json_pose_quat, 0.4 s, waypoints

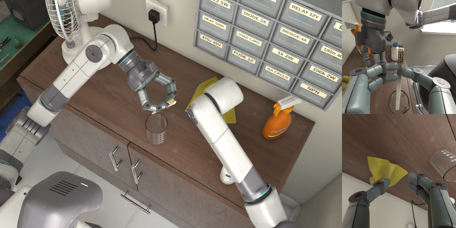R 656 -16 932, 23 25 -94, -73 68 0, 35, tips 0 -27 145, 12 25 147, -12 25 147. L 560 63 1037, -12 -86 -49, -99 12 3, 4, tips 0 13 130, 12 -9 130, -12 -9 130. Camera 118 -215 1950, 41 25 -88, 53 -85 1
{"right": {"position": [0.656, -0.016, 0.932], "rotation": [0.158, -0.392, 0.904, 0.068], "gripper": 0.035, "thumb": [0.000, -0.027, 0.145], "index": [0.012, 0.025, 0.147], "middle": [-0.012, 0.025, 0.147]}, "left": {"position": [0.560, 0.063, 1.037], "rotation": [0.385, 0.579, -0.641, 0.323], "gripper": 0.004, "thumb": [0.000, 0.013, 0.130], "index": [0.012, -0.009, 0.130], "middle": [-0.012, -0.009, 0.130]}}

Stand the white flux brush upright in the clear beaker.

{"right": {"rotation": [0.159, -0.392, 0.904, 0.068], "gripper": 0.036, "thumb": [0.000, -0.027, 0.146], "index": [0.012, 0.026, 0.147], "middle": [-0.012, 0.026, 0.147]}, "left": {"position": [0.550, 0.057, 1.035], "rotation": [0.401, 0.552, -0.651, 0.332], "gripper": 0.000, "thumb": [0.000, 0.010, 0.128], "index": [0.012, -0.006, 0.129], "middle": [-0.012, -0.007, 0.129]}}
